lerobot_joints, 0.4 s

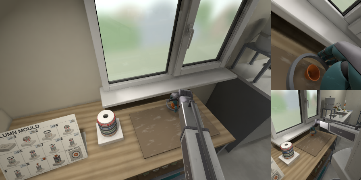R joints -15 85 138 3 -48 -12, 743 210 140, 3 -7 -100, 91 41 -1, 93, tips 16 -19 117, 21 109 117, 4 110 121, -13 107 119, -28 99 100. Torso joints 717. Base. Camera 30 205 883, 68 30 -68, 40 -92 0
{"j1.pos": -15.4, "j2.pos": 84.9, "j3.pos": 138.0, "j4.pos": 2.7, "j5.pos": -48.0, "j6.pos": -11.6, "grip.pos": 100, "thumb_x.pos": 16.0, "thumb_y.pos": -19.5, "thumb_z.pos": 117.1, "index_x.pos": 21.4, "index_y.pos": 108.6, "index_z.pos": 117.0, "middle_x.pos": 3.9, "middle_y.pos": 110.1, "middle_z.pos": 121.3, "ring_x.pos": -12.8, "ring_y.pos": 107.0, "ring_z.pos": 119.1, "little_x.pos": -28.4, "little_y.pos": 99.1, "little_z.pos": 99.8, "t1.pos": 716.9, "forward.pos": 0.0, "left.pos": 0.0, "turn_left.pos": 0.0}

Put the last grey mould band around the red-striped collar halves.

{"j1.pos": -22.6, "j2.pos": 87.6, "j3.pos": 101.1, "j4.pos": 1.4, "j5.pos": -50.6, "j6.pos": -8.5, "grip.pos": 100, "thumb_x.pos": 14.2, "thumb_y.pos": -16.0, "thumb_z.pos": 118.0, "index_x.pos": 21.3, "index_y.pos": 104.9, "index_z.pos": 118.6, "middle_x.pos": 3.8, "middle_y.pos": 105.9, "middle_z.pos": 122.4, "ring_x.pos": -12.3, "ring_y.pos": 105.4, "ring_z.pos": 119.1, "little_x.pos": -28.3, "little_y.pos": 99.9, "little_z.pos": 99.7, "t1.pos": 716.9, "forward.pos": 0.0, "left.pos": 0.0, "turn_left.pos": 0.0}
